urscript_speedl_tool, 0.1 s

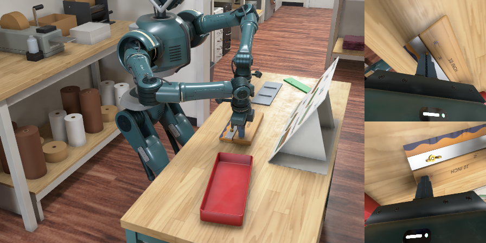R 200 722 1286, 9 97 24, 35 -26 90, 0. L 223 712 1469, 0 100 0, 36 0 -93, 2. Base. Camera 760, -1 46 89, 100 3 0

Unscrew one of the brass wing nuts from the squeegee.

speedl(in_tool([0.000, 0.000, 0.000, 0.00, 0.00, 0.00]), a=5) # right
rq_move(255) # right
speedl(in_tool([0.000, 0.000, 0.000, -0.01, 0.00, -1.97]), a=5) # left
rq_move(255) # left
set_base([0.000, 0.000, 0.00])
